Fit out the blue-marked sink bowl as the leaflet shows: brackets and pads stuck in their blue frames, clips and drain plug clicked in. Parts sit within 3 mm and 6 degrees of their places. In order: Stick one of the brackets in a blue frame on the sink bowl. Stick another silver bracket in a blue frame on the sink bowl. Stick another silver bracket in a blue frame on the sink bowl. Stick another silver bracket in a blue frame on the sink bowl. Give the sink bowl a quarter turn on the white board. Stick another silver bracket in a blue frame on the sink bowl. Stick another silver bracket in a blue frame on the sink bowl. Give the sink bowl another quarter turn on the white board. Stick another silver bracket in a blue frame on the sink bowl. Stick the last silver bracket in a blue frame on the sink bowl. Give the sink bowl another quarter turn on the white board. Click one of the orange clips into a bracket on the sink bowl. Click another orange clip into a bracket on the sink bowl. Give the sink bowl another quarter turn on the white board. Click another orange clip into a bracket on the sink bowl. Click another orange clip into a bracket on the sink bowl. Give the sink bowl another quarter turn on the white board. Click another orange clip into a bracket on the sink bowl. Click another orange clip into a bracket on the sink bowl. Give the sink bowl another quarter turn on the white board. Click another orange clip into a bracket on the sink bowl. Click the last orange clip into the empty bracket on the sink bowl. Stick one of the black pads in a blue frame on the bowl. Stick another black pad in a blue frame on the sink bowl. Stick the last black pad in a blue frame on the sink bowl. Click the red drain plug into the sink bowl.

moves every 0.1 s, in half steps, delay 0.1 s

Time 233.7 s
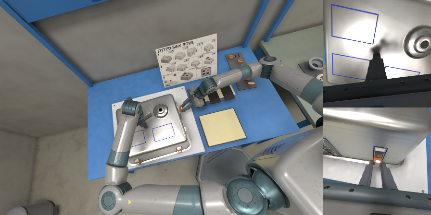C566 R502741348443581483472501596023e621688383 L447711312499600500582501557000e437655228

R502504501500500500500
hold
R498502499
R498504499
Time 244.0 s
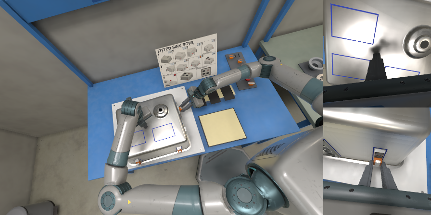C566 R501741348444581483472500596023e620687383 L447711312499600500582501557000e437655228

R492502499499500502500
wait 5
R494502498
R496500499500500500500
R498500499
R500500500
hold
hold
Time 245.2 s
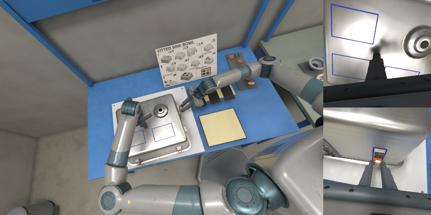C566 R501741348444581483472500596023e620687383 L447711312499600500582500557000e437655228

R500502500
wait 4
R501502503
hold
R503502503
hold
hold
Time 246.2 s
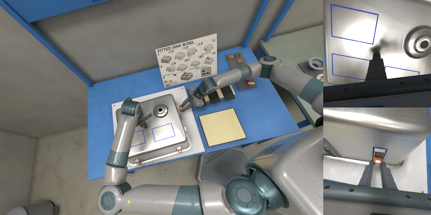C566 R501741348443581483471500596023e621687383 L447711312499600500582500557000e437655228

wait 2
R497502501
R496502501500500500500
R494502500
R492502499
hold
R494502500
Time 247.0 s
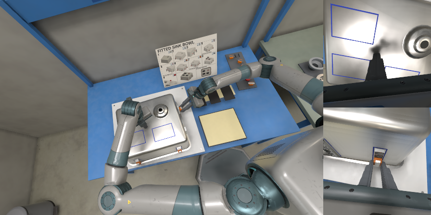C566 R501741348443581483471500596023e620687383 L447711312499600500582501557000e437655228

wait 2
R491504501499500502500
R487504500
R485506499
R482506498499500504500
R479508499
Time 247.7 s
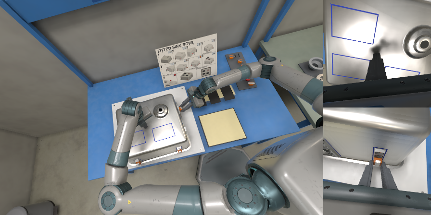C566 R501741348443580483471500596023e620687383 L447711312499600500582501557000e437655228

R477508498
hold
hold
R483508500
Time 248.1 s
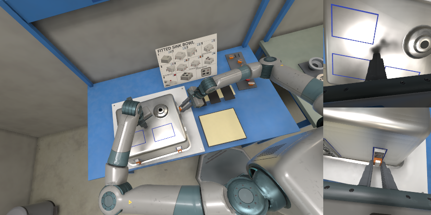C566 R500741348443580482471501596023e620688383 L447711312498600500582501557000e437655228

R487506502
R489506500500500500500
R493504502
hold
hold
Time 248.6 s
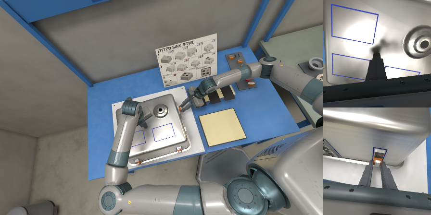C566 R500741348443580482471501596023e620688383 L447711312499600500582501557000e437655228

hold
R491504501500500500521
hold
hold
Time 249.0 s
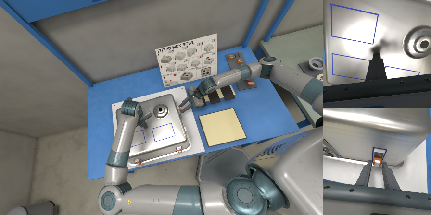C566 R500742348443580482471501596044e620688383 L447711312499600500582501557000e437655228

hold
hold
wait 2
R512494507
R529488515501500498500
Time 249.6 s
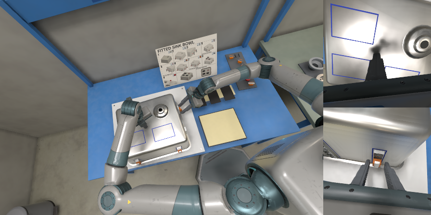C566 R499742348443580482471501596044e620688383 L447711312499600500582500557000e437655228

R554480526500500494500
R576476536500500489500
R602478552500502483500
R623482566501504475500
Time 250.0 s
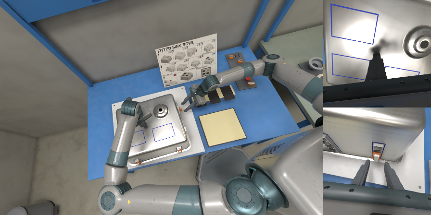C566 R511738354447583483471502596044e628684387 L447711312499600500582500557000e437655228

R635490579502506467500e578438537
R641494585504506461500
R644500589503508456500
R644502589504508455500
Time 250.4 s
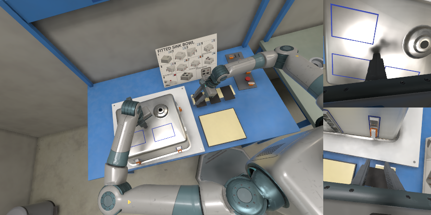C566 R530737365460591485475505597044e641674392 L447711312499600500582501557000e437655228

R646506591504510453500
R646506591505510451500
R646506589506512449500e536450513
R646506589506512449500e530452511
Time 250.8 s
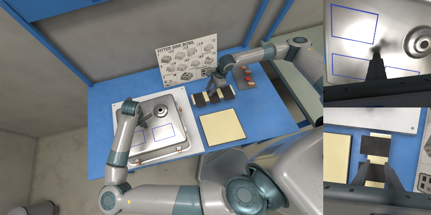C566 R556737381487599490483508598044e649666395 L447711312499600500582501557000e437655228

R644506589508512450500e524458509
R646506589508512450500e525464507
R646506589509510452500
R648506590509510452500
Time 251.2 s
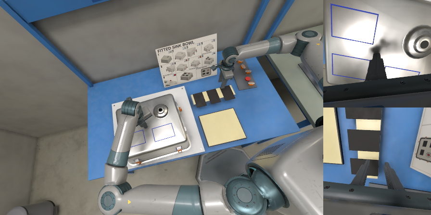C566 R577738394510599493491508599044e655660396 L447711312499600500582501557000e437655228

R646506589508510454500
R646508589509510457500
R646510589509508458500e530486498
R643512586509506463500e530486498
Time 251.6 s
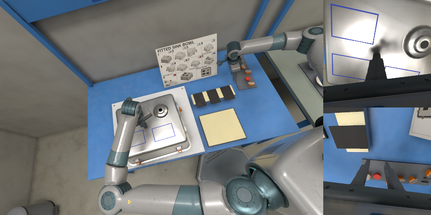C566 R601740408533594496498505600044e660658396 L447711312499600500582501557000e437655228

R631514580507504470500
R610514566506504479500
R586512550504502484500
R559510536
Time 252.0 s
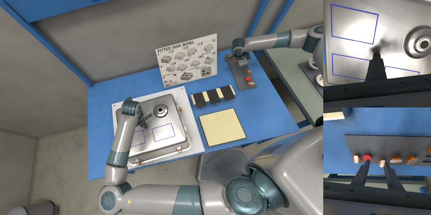C566 R621742420547588498501501600044e666656395 L447711312499600500582501557000e437655228

R535506521502500494500
hold
hold
hold
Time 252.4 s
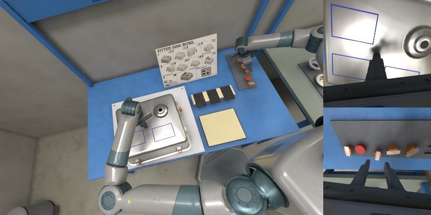C566 R627743424550587499501501600044e668657395 L447711312499600500582501557000e437655228

hold
R497500501
R498502499
R504518499
R511534498502502501500
R513548498
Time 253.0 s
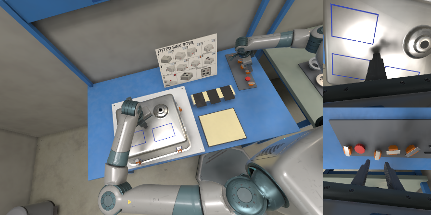C566 R628744424550587499501500600044e668658395 L447711312499600500582501557000e437655228

R510552497
R505544498
R501532498
R500518500
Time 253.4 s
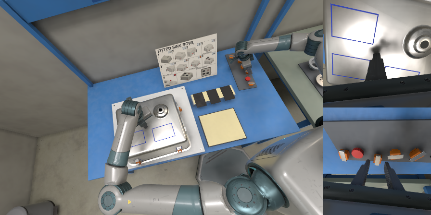C566 R629752424550587499502500600044e668661394 L447711312499600500582501557000e437655228

R498508499500500500460
R500502500500500500460
R500500500500500500474
hold
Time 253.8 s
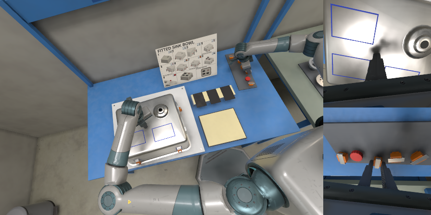C566 R630754423550587499502500600023e668662394 L447711312499600500582501557000e437655228

hold
hold
R496484499
R491466495499500502500
R477444481500500506500e511468504
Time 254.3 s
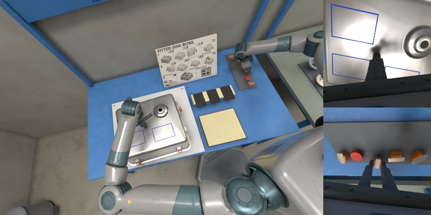C566 R629752423550587499502500600023e668661394 L447711312499600500582501557000e437655228

R458434463498500512500e518464502
R433434437496498522500e521466501
R411440417495498532500e522474499
R394454400495498538500
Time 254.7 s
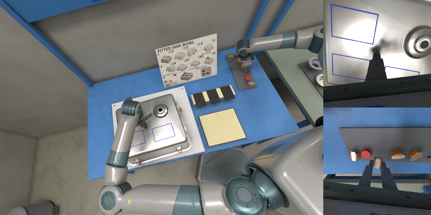C566 R620741415540592499501500600023e672656394 L447711312499600500582501557000e437655228

R385466390494496545500
R380478384494494547500
R379484382493494549500
R377488381492492550500
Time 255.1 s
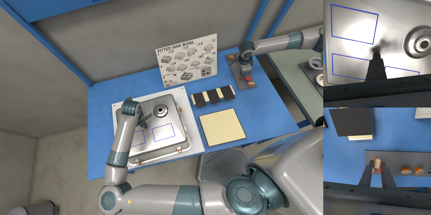C566 R599736395513599498497503600023e674656393 L447711312499600500582501557000e437655228

R375492380492492552500e502526494
R375494380491490554500
R376496378491490554500
R376496378492488557500
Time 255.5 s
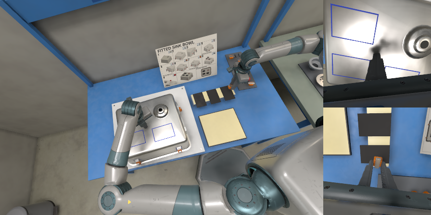C566 R582735378488599495491504600023e674661393 L447711312499600500582501557000e437655228

R378496379492488557500
R378496379491488559500
R378494379491488559500e479574482
R376494378492490557500
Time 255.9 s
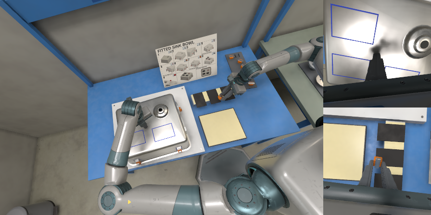C566 R560735356455589488483504598023e671672390 L447711312499600500582501557000e437655228

R378492379490490556500
R379490377491490554500
R379490377492492552500
R379490377494494547500
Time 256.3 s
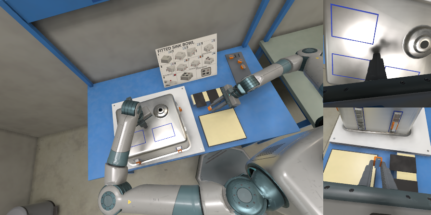C566 R541733337433572482476503597023e664687386 L447711312499600500582501557000e437655228

R382490380493494542500
R393492391494496534500
R408492407495498526500
R430496430498500516500
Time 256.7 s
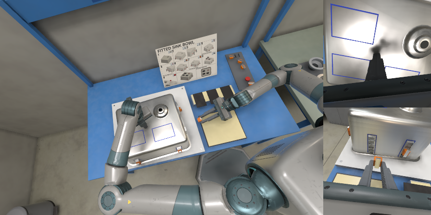C566 R524732320422558478474501596023e651704376 L447711312499600500582501557000e437655228

R448496449498500510500
R470498470
R487500484
hold
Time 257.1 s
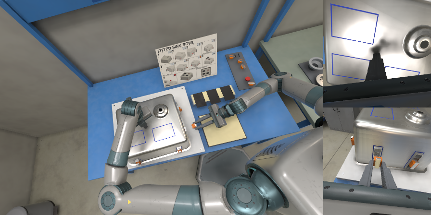C566 R519732315420556478474501596023e645710372 L447711312499600500582500557000e437655228

hold
hold
R488516498e492502497
R477532494502500501500e487510489
R467546490e479518482
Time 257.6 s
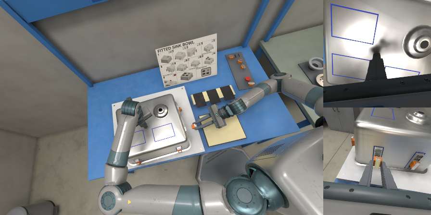C566 R518733314420556478474501596023e644711371 L447711312499600500582501557000e437655228

R465550490501500503500
R469542491
R476530491
R484516496
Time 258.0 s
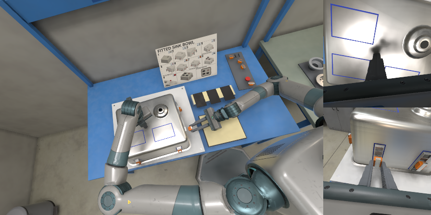C566 R513741312419555478474500596023e641714367 L447711312499600500582500557000e437655228

R490506498
R492502499
R491500497
R488500498
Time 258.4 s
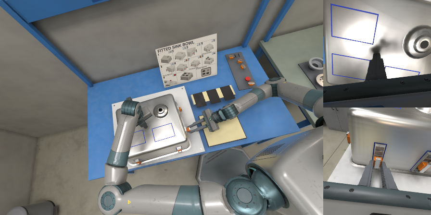C566 R511741312419555478474500596023e639715367 L447711312499600500582500557000e437655228

R486500497
hold
hold
hold
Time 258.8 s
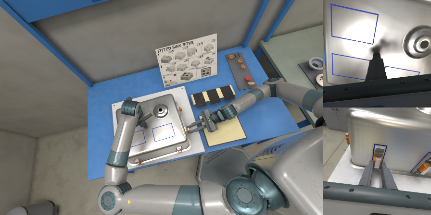C566 R510741312419555478474500596023e638715366 L447711312499600500582501557000e437655228

R492502499
R488504498
R484504496
R481506495
R478506496499500502500
R477506494
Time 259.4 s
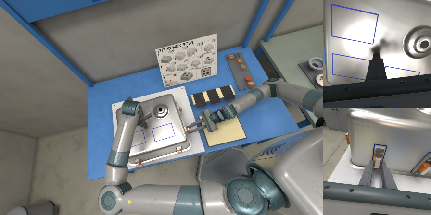C566 R510742312419555478474500596023e637715366 L447711312499600500582501557000e437655228

hold
hold
R481506495
R486504497
R490502498
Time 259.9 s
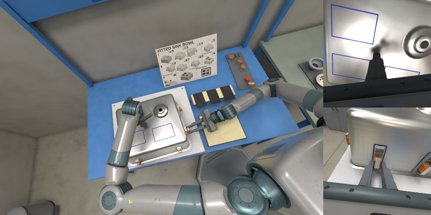C566 R510742312419555478473500596023e637715366 L448711312498600500582501557000e437655228

R492502499500500500500
hold
R492502499
hold
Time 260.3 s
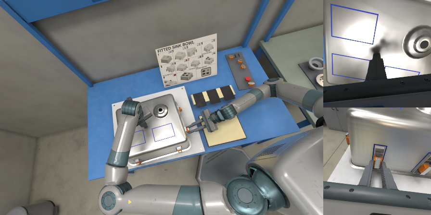C566 R510742312419555478473500596023e637715366 L448711312499600500582501557000e437655228

hold
R492502499500500500521
hold
hold
hold
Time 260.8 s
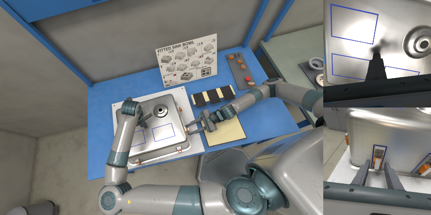C566 R509742312419555478473500596044e637715366 L448711312499600500582500557000e437655228

hold
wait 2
R511490504 L504504495
R523480508 L500474487503498499500
R536456513 L498460465505494498500
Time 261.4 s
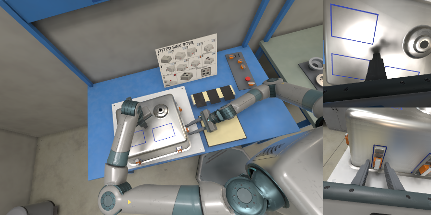C566 R509741312419555478473500596044e638715367 L448711312500600500582500557000e437655228

R541432515497500497500 L495450438508488496500
R534402517493502495500 L492460406512482491500
R517384523490502492500 L487478383513478488500
R487374536487504489500 L484492369516474487500
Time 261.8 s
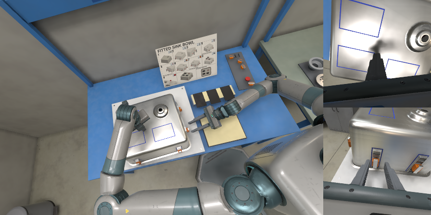C566 R515727315421556477474503597044e639708373 L446704299503600506577494564000e438649211

R461374548485504484460e429390568 L482498363514472484500
R441386562479506482460e422384563 L482498362514472484500
R431398573478508479474e423386553 L483496364514472484500
R422416585476510478500 L488496376512476485500
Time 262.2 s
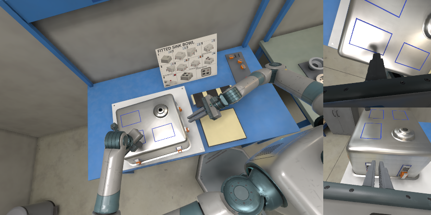C566 R508711323425560474478514597000e628690383 L443705279510599514566483573000e448638182

R417430593476512478500 L490496394510480489500
R412450602476512478500 L493502421507484492500e552458427
R407466609473514480500 L493508444505490493500e534480455
R406480613473516480500 L497508467501494496500e516494480
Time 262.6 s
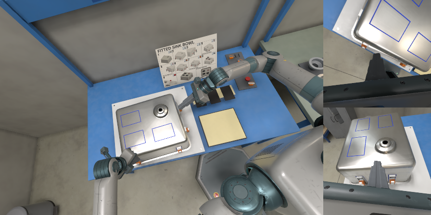C566 R494700338431566470486529595000e616677387 L441705263514597521557475579000e458629167

R404492612475516480500
R403506609477516481500
R403516603479516482500
R414526590484514486500
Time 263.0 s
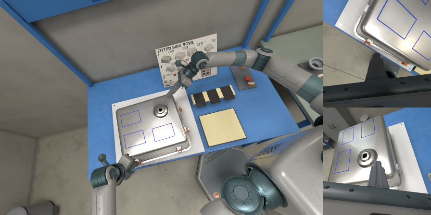C566 R475699359437569465500545589000e601671383 L440706260515597521555474580000e459628166

R428530576489512490500
R448530556494508494500
R466528541
R483520524501504498500
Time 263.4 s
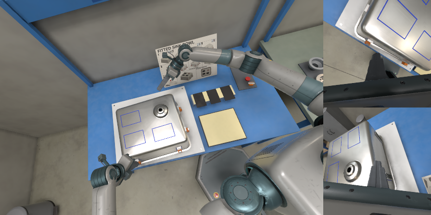C566 R465704369439570463506551586000e589668376 L440706260514597521555474580000e459628166

hold
hold
hold
hold
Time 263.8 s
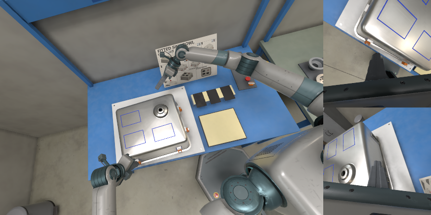C566 R464705371439571464507550586000e588668375 L440706260514597521555474580000e459628166

hold
hold
R507496498
hold
hold
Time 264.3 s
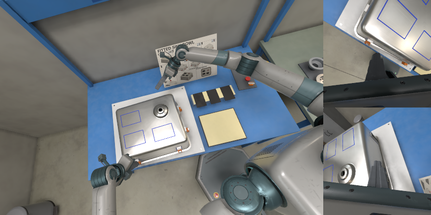C566 R464705371439571464507550586000e588668376 L440706260515597521555474580000e459628166

hold
hold
R504524495 L501522503
R503548491 L502548505
R506572483 L500570513
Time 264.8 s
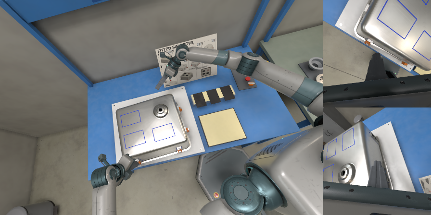C566 R464707371439571464507550586000e588670375 L440707260514597521555474580000e458629166

R506576477 L497576520
R509564476 L496564522
R511544476e506526496 L496544522
R514524480 L496522518500500500500
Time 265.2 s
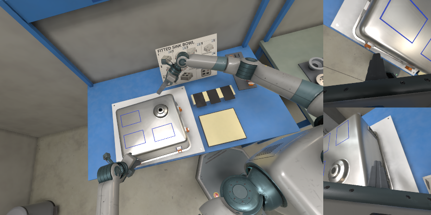C566 R465719368439571464507550586000e590677373 L439719263515597521555474580000e455632171

R516508485 L491508514
R521500489 L485500512
R525498490 L479500511
R532500488 L471498515
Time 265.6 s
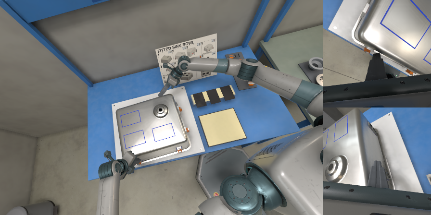C566 R467721366438571465507550587000e593678375 L437721265516597521555474580000e453634173

R538500484 L465500521
R540500483 L463500527
R541502481 L461498531
R542502479 L460498534
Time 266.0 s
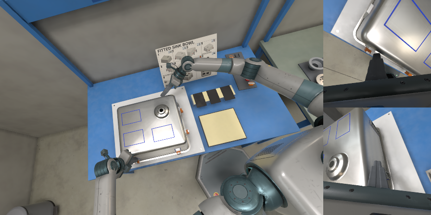C566 R472720365438570466508549587000e599680378 L432721267516597520555475580000e451636177

R542502477 L461498537
R539502474 L464496536
R540502472 L465496536
R539502469 L467494539
